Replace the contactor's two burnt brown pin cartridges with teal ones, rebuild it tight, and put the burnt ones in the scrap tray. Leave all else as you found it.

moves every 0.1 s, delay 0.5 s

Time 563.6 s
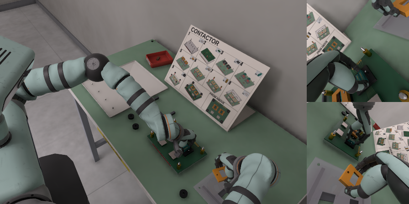C544 R555679352499600500471500596039t512513604i518564605m503565605e514639279 L529687383500600501418500443014t514478604i512441605m505462552e451613408

hold
L499498501
L500498501
L499500500
L499501500
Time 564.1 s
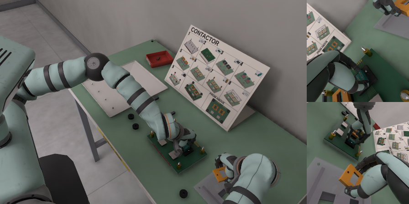C544 R556679352499600500471500596039t512513604i518564605m503565605e514639279 L529687383500600501418500443014t514478604i512442605m505462552e451613409

L499502500
L498502500
hold
L499501499
L499500498
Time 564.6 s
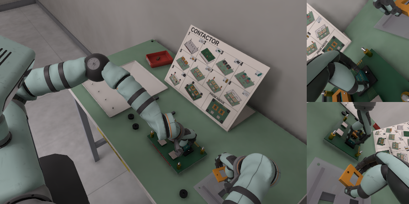C544 R555679352499600500471500596039t512513604i518564605m503565605e514639279 L529687383499600501418500443014t513479604i512443605m505462552e451614408

hold
L497499498
hold
L497498499
L496497500
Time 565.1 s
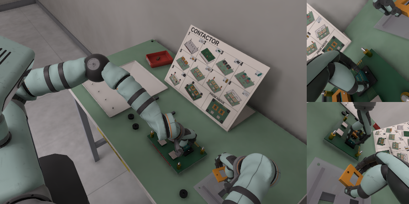C544 R555679352499600500471500596039t512513604i518564605m503565605e514639279 L529687383499600501418500443014t512479604i512443605m505462552e452614408

L496499501
L497500500
L497501500
L497502500
hold
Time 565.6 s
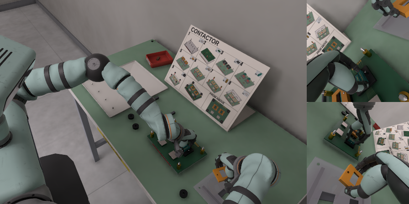C544 R556679352499600500471500596039t512513604i518564605m503565605e514639279 L529687383499600501418500443014t512479604i512442605m505462552e452613408

L498503500
L499503500
hold
L498502500
L498501500
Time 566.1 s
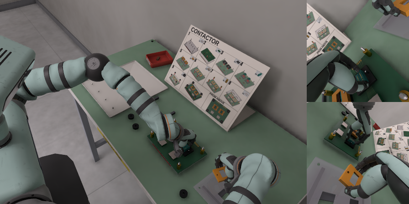C544 R555679352499600500471500596039t512513604i518564605m503565605e514639278 L529687383500600501418500443014t512479604i512442605m505462552e451613408

L499500500
L498500501
hold
L498498500
L498499501
L498498501
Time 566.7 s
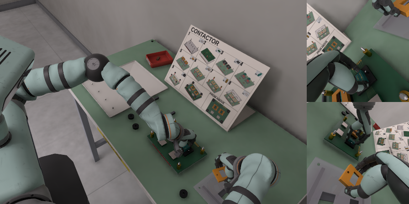C544 R555679352499600500471500596039t512513604i518564605m503565605e514639279 L529687383500600501418500443014t512479604i512442605m505462552e451614408

hold
L498499500
L498500500
L498501500
L498502500
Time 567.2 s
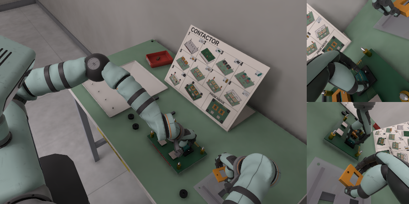C544 R556679352499600500471500596039t512513604i518564605m503565605e514639279 L529687383499600501418500443014t513479604i512442605m505462552e451614408

hold
hold
L499501501
L499500500
L498500500
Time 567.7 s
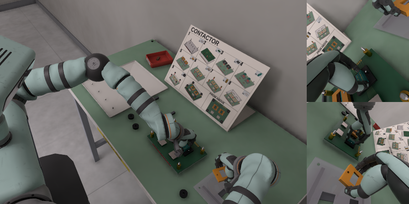C544 R555679352499600500471500596039t512513604i518564605m503565605e514639278 L529687383500600501418500443014t513479604i512442605m505462552e451614408

L498499500
L499499500
L499498500
L497497500
L497499500
L498501500
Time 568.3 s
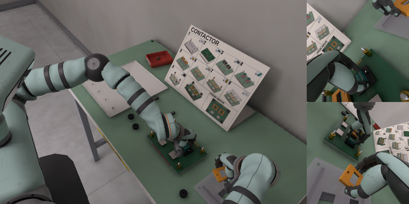C544 R556679352499600500471500596039t512513604i518564605m503565605e514639279 L529687383499600501418500443014t513479604i512442605m505462552e451614408

L498501500
L498502500
hold
hold
L498500500t500484496i503517495
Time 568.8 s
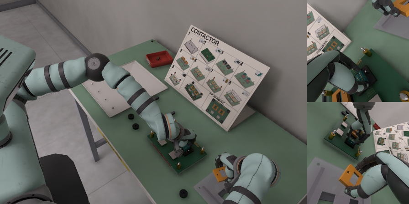C544 R556679352499600500471500596039t512513604i518564605m503565605e514639278 L529687383499600501418500443014t513479604i512442605m505462552e451614408

hold
hold
L497499500
hold
L498498500
L497498501
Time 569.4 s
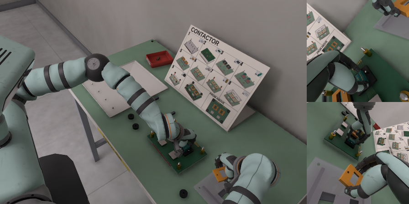C544 R555679352499600500471500596039t512513604i518564605m503565605e514639279 L529687383499600501418500443014t512479604i512442605m505462552e452614408

L497499501
L497500500
L498501500
L498502500
hold
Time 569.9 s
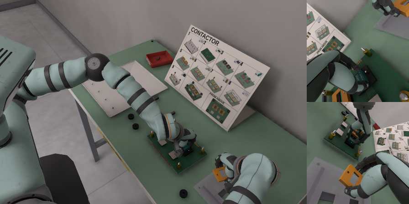C544 R556679352499600500471500596039t512513604i518564605m503565605e514639278 L529687383499600501418500443014t512479604i513442605m505462552e451613409

hold
L498500500
L498500501
hold
L498499500
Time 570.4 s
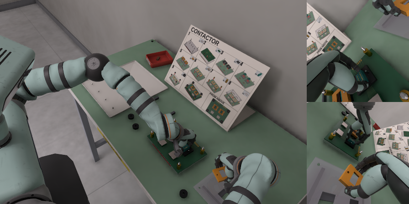C544 R555679352499600500471500596039t512513604i518564605m503565605e514639278 L529687383500600501418500443014t512478604i513442605m505462552e451614409

L499499501
L499498502
L498497501
L498499500
L499501500t502484496
L499502501
